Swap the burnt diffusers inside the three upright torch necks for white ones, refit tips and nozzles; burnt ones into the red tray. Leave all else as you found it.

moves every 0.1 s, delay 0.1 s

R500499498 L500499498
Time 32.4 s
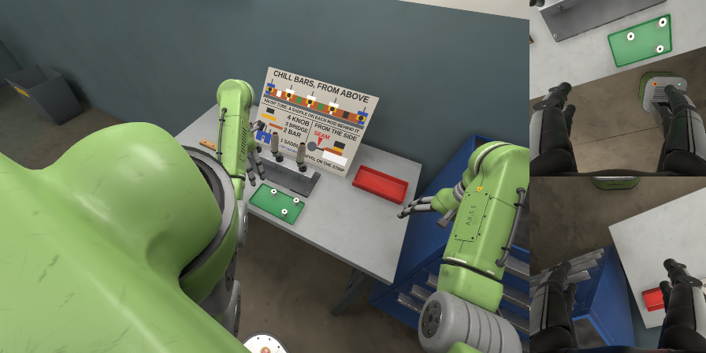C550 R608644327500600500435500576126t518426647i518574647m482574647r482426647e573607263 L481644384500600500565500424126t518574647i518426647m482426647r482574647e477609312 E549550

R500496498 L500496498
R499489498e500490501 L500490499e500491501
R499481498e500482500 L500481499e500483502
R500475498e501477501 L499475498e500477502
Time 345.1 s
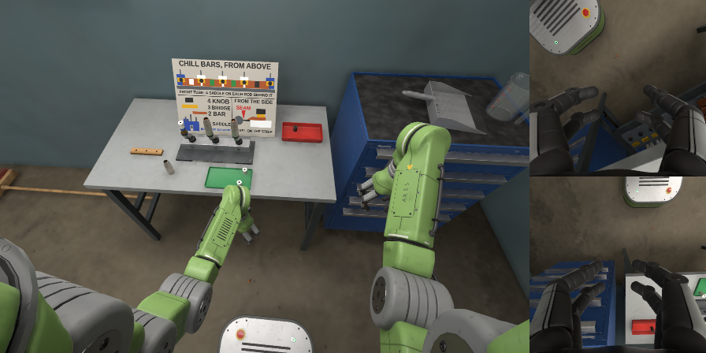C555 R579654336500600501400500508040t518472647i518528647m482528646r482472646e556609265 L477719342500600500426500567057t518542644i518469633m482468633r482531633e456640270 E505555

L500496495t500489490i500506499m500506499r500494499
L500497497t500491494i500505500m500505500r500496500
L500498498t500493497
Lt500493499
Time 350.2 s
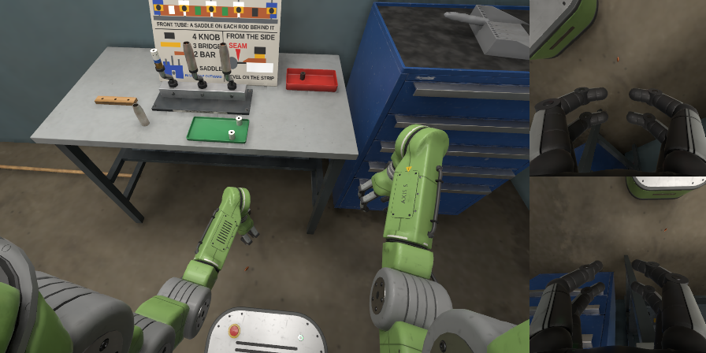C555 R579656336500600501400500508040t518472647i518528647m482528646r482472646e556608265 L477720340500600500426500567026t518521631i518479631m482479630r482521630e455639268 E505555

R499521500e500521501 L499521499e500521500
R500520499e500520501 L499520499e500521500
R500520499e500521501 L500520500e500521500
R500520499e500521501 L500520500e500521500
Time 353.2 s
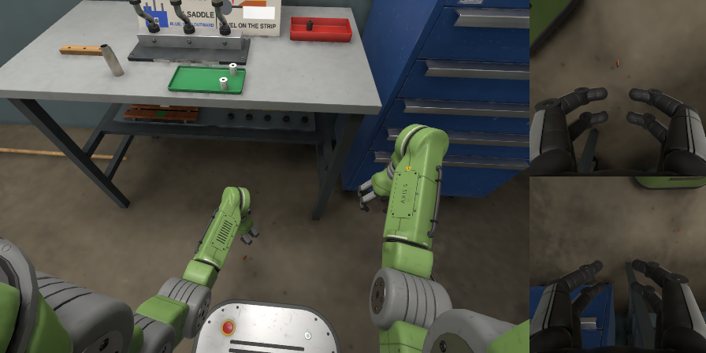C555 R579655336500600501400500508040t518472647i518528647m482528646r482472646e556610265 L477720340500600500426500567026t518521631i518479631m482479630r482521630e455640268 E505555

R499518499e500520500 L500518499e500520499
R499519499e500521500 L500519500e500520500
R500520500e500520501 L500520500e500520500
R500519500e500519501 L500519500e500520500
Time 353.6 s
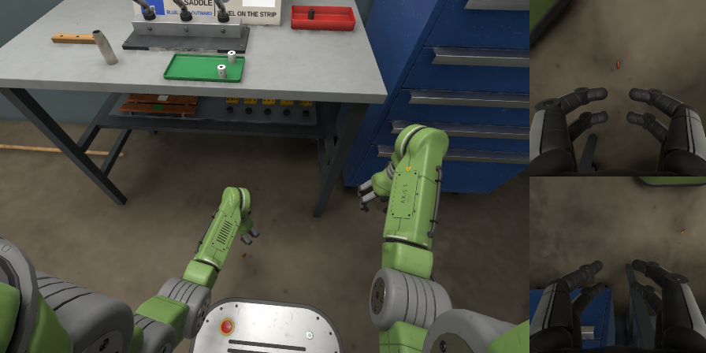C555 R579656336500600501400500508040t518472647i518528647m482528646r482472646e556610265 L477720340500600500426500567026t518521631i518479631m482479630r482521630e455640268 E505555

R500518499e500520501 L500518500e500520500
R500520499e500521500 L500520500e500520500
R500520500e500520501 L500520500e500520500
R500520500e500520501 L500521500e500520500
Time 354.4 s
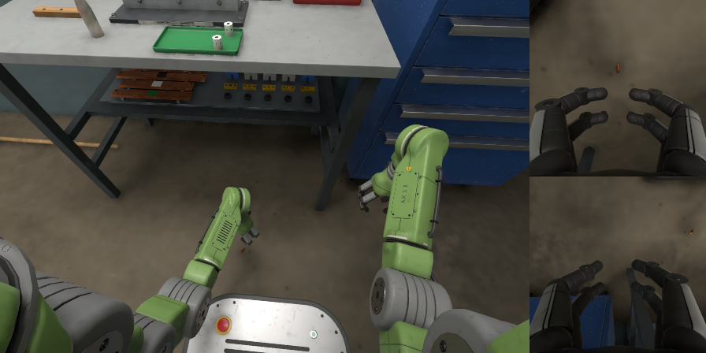C555 R579656336500600501400500508040t518472647i518528647m482528646r482472646e556610265 L477720340500600500426500567026t518521631i518479631m482479630r482521630e455640268 E505555

R500519500e500520500 L499519500e500520500
R500520499e500521500 L499520500e500520500
R500519499e500520500 L500519500e500520500
R500519499e500520500 L500519500e500520500
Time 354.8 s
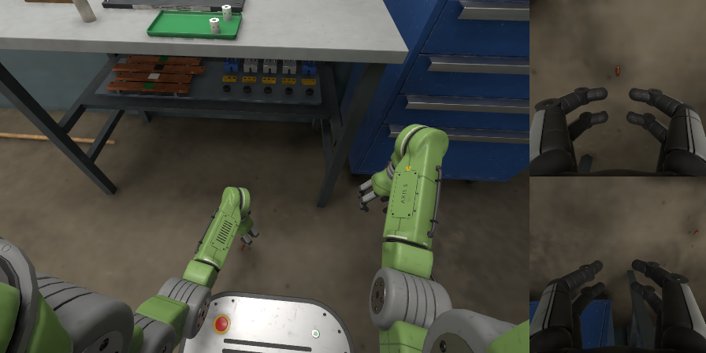C555 R579656336500600501400500508040t518472647i518528647m482528646r482472646e556610265 L477720340500600500426500567026t518521631i518479631m482479630r482521630e455640268 E505555

R500519500e500520501 L500519500e500520499
R500520500e500520501 L500520499e500520500
R500519500e500520500 L500519499e500520500
R500517500e500519500 L500518500e500520499
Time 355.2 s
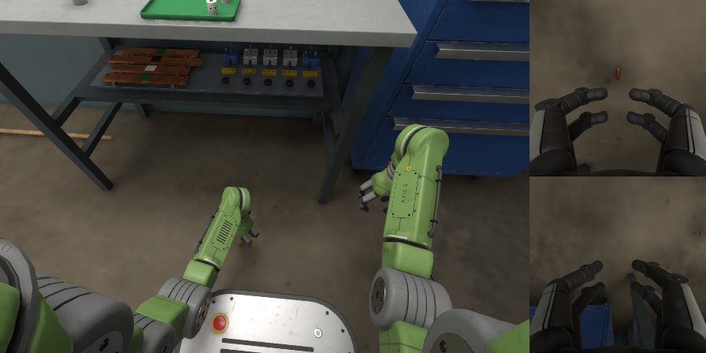C555 R579656336500600501400500508040t518472647i518528647m482528646r482472646e556610265 L477720340500600500426500567026t518521631i518479631m482479630r482521630e455640268 E505555

R500514500e500517501 L500515500e500520499
R499510499e500513501 L500510500e500515499
R499506499e500508500 L500506500e500508500
hold
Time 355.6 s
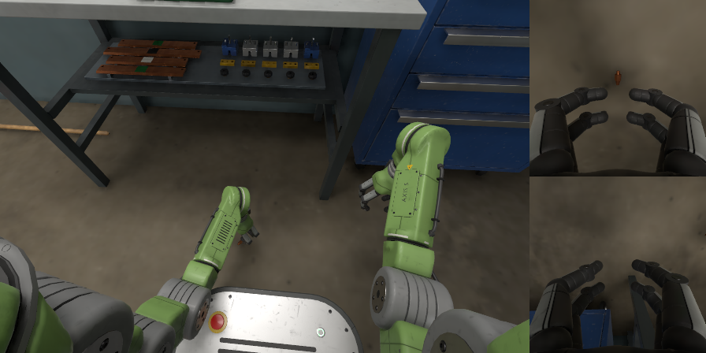C555 R579654336500600501400500508040t518472647i518528647m482528646r482472646e556609265 L477718340500600500426500567026t518521631i518479631m482479630r482521630e455640268 E505555

hold
hold
L500503500
L500506500
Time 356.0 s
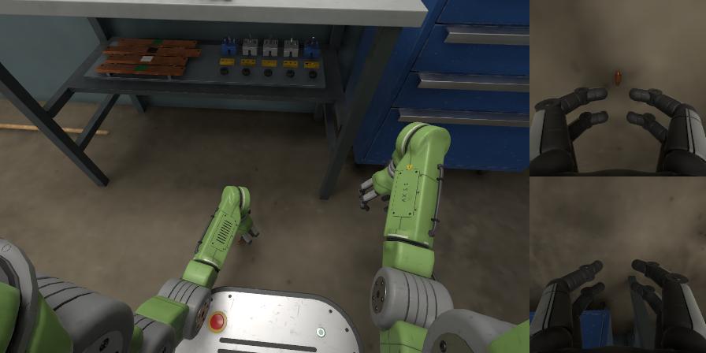C555 R579654336500600501400500508040t518472647i518528647m482528646r482472646e556609265 L477718340500600500426500567026t518521631i518479631m482479630r482521630e455640268 E505555

L500510500
L500513501501500500500
L500516500
L500516499
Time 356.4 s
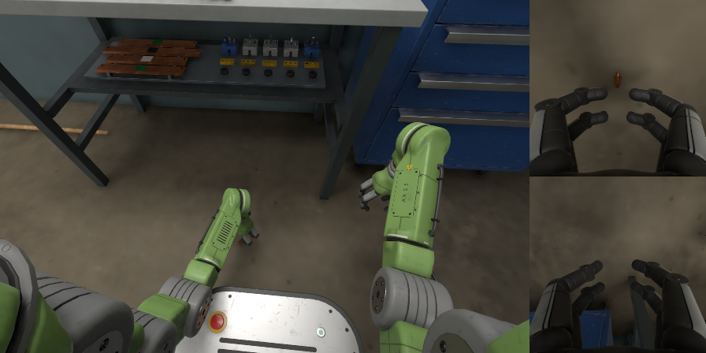C555 R579654336500600501400500508040t518472647i518528647m482528646r482472646e556609265 L477723341500600500426500567026t518521631i518479631m482479630r482521630e456641269 E505555

L499516499
L500515499
L500512499
L500508500
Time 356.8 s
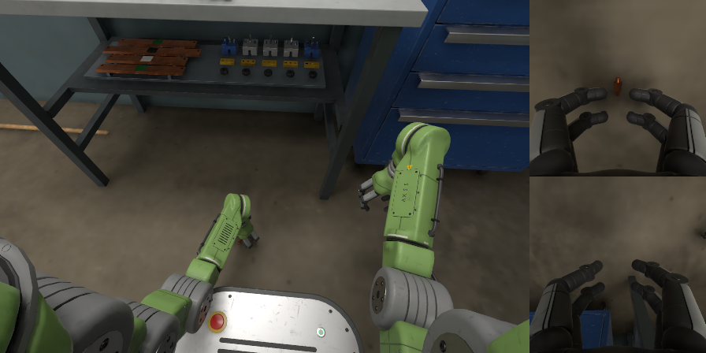C555 R579654336500600501400500508040t518472647i518528647m482528646r482472646e556609265 L477730340500600500426500567026t518521631i518479631m482479630r482521630e456641271 E505555

hold
hold
L500499500
hold
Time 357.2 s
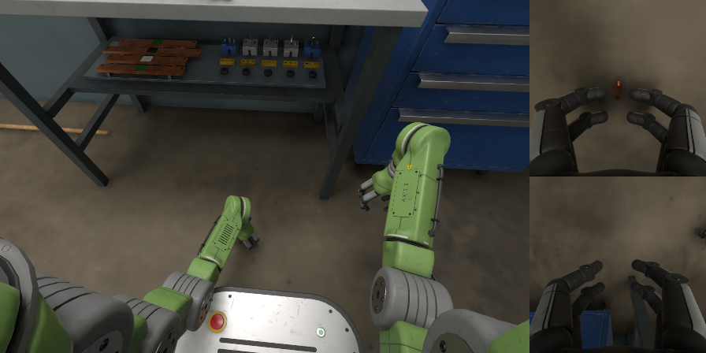C555 R579654336500600501400500508040t518472647i518528647m482528646r482472646e556609265 L477732340500600500425500567026t518521631i518479631m482479630r482521630e456641272 E505555

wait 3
L500500500
L500502500
L500503501
L500504501
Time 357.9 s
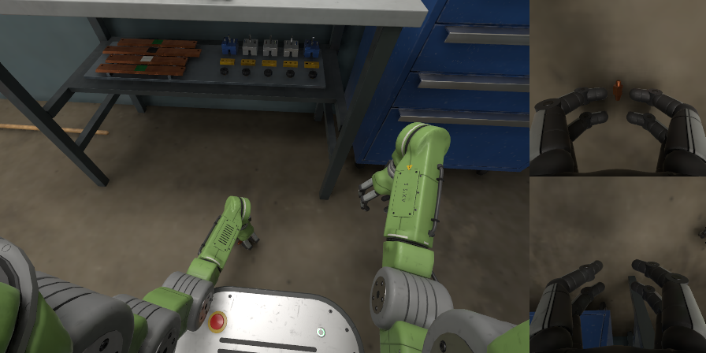C555 R579654336500600501400500508040t518472647i518528647m482528646r482472646e556609265 L477733340500600500426500567026t518521631i518479631m482479630r482521630e456641272 E505555

L500504500
L500504499
hold
L501502500
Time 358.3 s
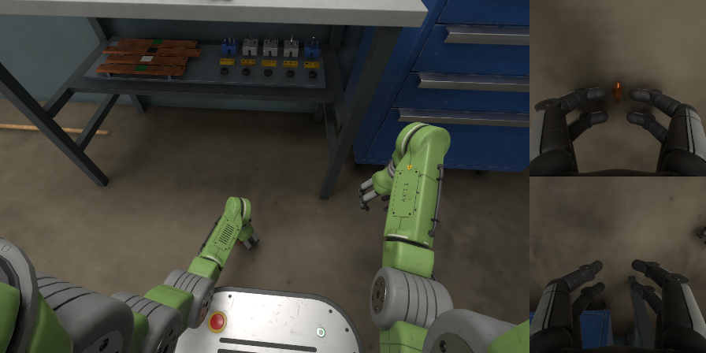C555 R579654336500600501400500508040t518472647i518528647m482528646r482472646e556609265 L477735340500600500426500567026t518521631i518479631m482479630r482521630e457641273 E505555

L501502500
L500501500
L500501500
L500502500
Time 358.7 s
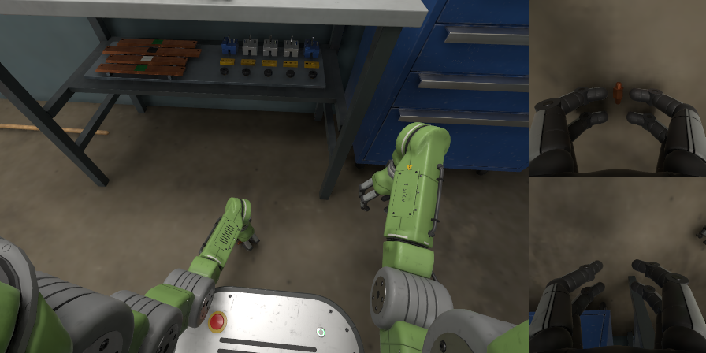C555 R579654336500600501400500508040t518472647i518528647m482528646r482472646e556609265 L477735340500600500425500567026t518521631i518479631m482479630r482521630e457641273 E505555

hold
L500501500
L500501500
L500501500
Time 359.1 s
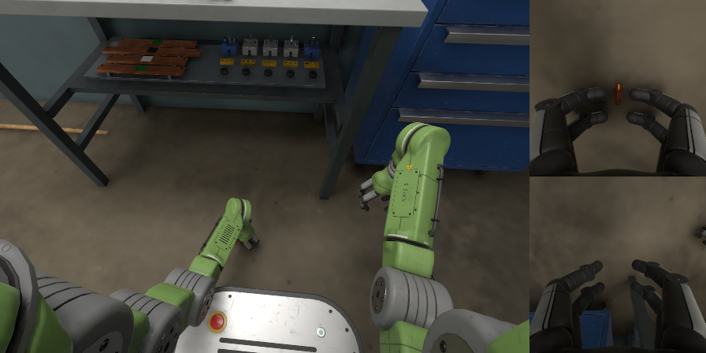C555 R579654336500600501400500508040t518472647i518528647m482528646r482472646e556609265 L477736340500600500426500567026t518521631i518479631m482479630r482521630e457641273 E505555

L500501500
hold
L500499500
Lt500499500
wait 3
Lt500501500
L499500500
L499501500
hold
L500502500
hold
L500501499
hold
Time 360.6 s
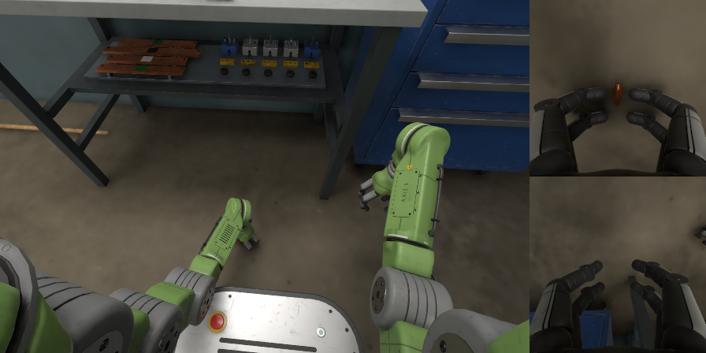C555 R579654336500600501400500508040t518472647i518528647m482528646r482472646e556609265 L477736341500600500425500567027t518521630i518479630m482479630r482521630e457640274 E505555

Lt500500501
hold
Lt500499501r500501501
Lr500501500
hold
L500501499
Lt500496500i500504500m500504500r500495500
Lt500495500i500505500m500505500
Li500505500m500505500r500495500
Lt500497500i500505500m500505500r500495500
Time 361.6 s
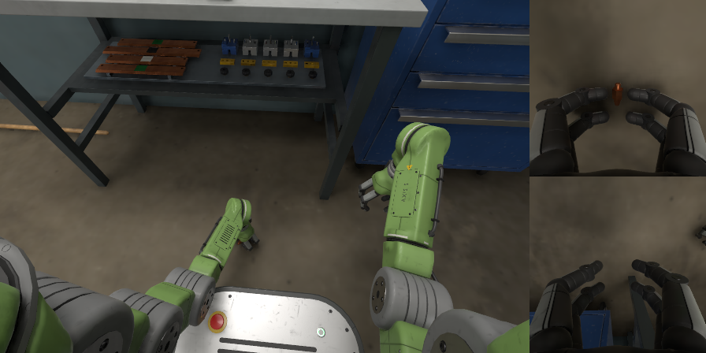C555 R579654336500600501400500508040t518472647i518528647m482528646r482472646e556609265 L477736341500600500426500567021t518518631i518481630m482482631r482518631e457640274 E505555

Lt500497500i500505500m500505500r500495500
Li500505500m500505500r500495500
Lt500496500i500505500m500505500r500495500
Lt500496500i500505500m500505500r500495500
